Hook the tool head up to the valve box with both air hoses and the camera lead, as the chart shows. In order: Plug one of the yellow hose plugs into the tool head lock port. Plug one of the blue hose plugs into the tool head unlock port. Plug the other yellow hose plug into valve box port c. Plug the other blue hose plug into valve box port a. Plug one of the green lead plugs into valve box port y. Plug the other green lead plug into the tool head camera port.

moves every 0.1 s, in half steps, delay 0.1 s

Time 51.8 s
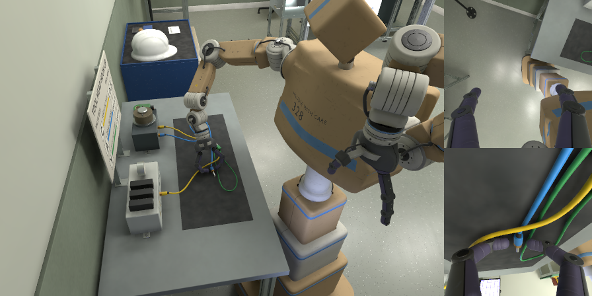C541 R487742490525584452595487528025t500479630i500520630e491641556 L567625359500600500454500589126t500575646i500426647e623562358

R488502501497510512500t500504499i500494498
R492500500498508510500t500499501i500502502
R494500500498506508500
R496500500498504506500t500497502
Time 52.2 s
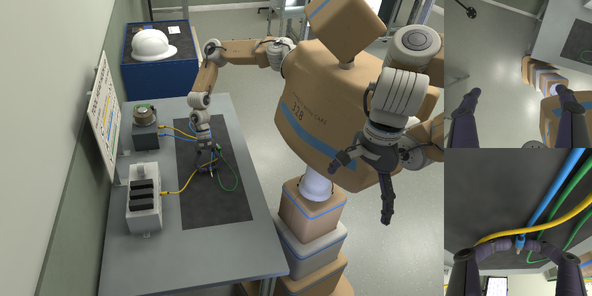C541 R484742491516585449597495522019t500482629i500517630e493642559 L567624359500600500454500589126t500575646i500426647e623562358

R498500500498502504500i500502501
Rt500497502i500501500
hold
Rt500497502
hold
Rt500503501i500495500
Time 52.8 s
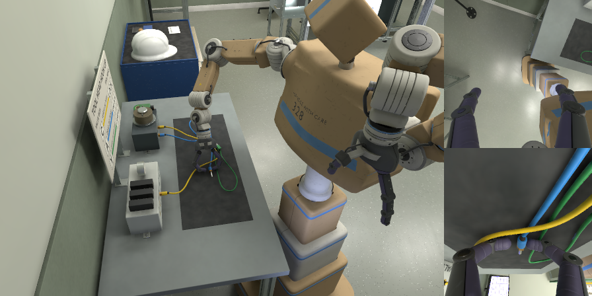C541 R484743490513585448598497520023t500481629i500520631e493642560 L567625359500600500454500589126t500575646i500426647e622562358

Rt500504501
Ri500500501
R506500502500500500500t500503500i500502500
Rt500503500
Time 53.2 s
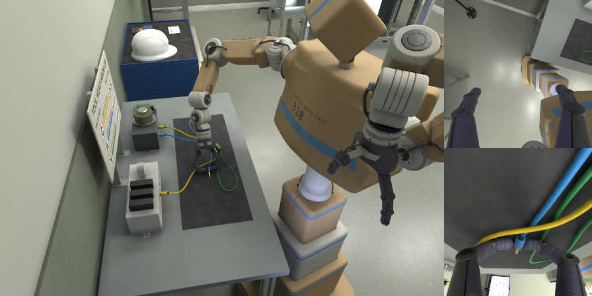C541 R483742490513585448598498520016t500484630i500517631e493642560 L567625359500600500454500589126t500575646i500426647e622562358

Rt500503500
Rt500503500
Rt500503500
Rt500503500
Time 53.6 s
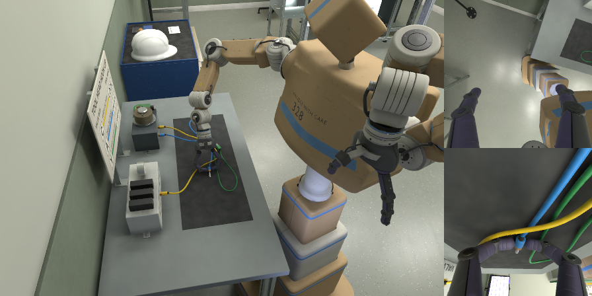C541 R483743490512585448598498520016t500487630i500519631e493642561 L567624359500600500454500589126t500575646i500426647e623562358

hold
Rt500503500
hold
hold
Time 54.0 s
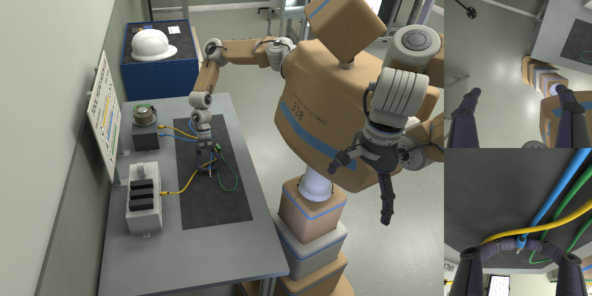C541 R483743490512585448598498520013t500490630i500519630e493642561 L567624359500600500454500589126t500575646i500426647e623562358

Rt500503497i500490495
Rt500510493i500480489
Rt500515488i500473482
Rt500514490i500477486
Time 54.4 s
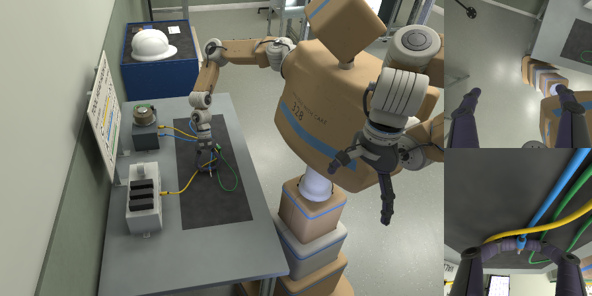C541 R484743491513585448598498520009t500491629i500516629e493642561 L567624359500600500454500589126t500575646i500426647e623562358

Rt500515489i500475484
R504498498
R506492490t500516488i500474483
R509482478
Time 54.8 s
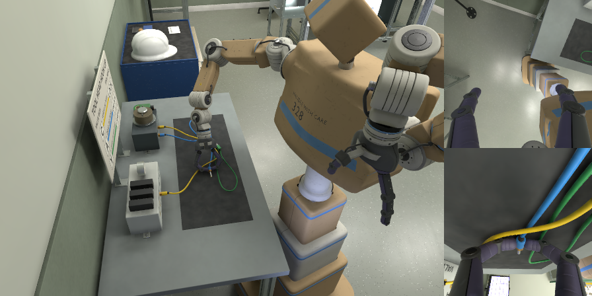C541 R484743491513585448598498520009t500491629i500516629e493642561 L567624359500600500454500589126t500575646i500426647e623562358

R510466457500502500500t500515489i500476485e485486485
R511454437500508500500t500512492i500481489
R504450422500526500500t500508495i500486493
R494454412500544502500i500487494
